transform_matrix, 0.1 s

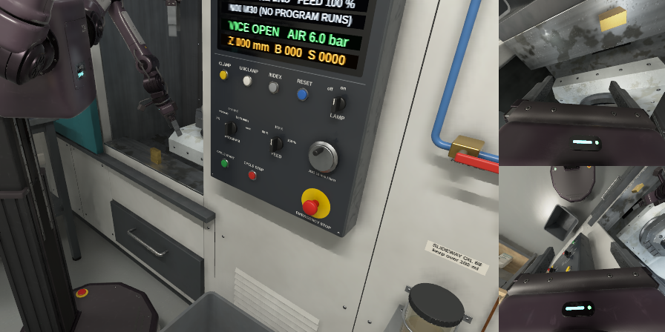R 370 70 1353, 0 0 -100, 0 100 0, 110. L 319 456 910, 35 6 -94, -34 94 -7, 110. Camera 464 -994 1474, 11 89 -45, 99 -10 5
right matrix: -1.000 0.000 -0.002 0.370 0.000 1.000 -0.001 0.070 0.002 -0.001 -1.000 1.353; gripper: 0.110
left matrix: -0.873 -0.341 0.349 0.319 -0.343 0.937 0.056 0.456 -0.347 -0.071 -0.935 0.910; gripper: 0.110

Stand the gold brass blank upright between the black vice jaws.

right matrix: -1.000 0.000 -0.001 0.369 0.000 1.000 -0.001 0.070 0.001 -0.001 -1.000 1.353
left matrix: -0.787 -0.496 0.366 0.281 -0.474 0.867 0.155 0.454 -0.394 -0.051 -0.918 0.875
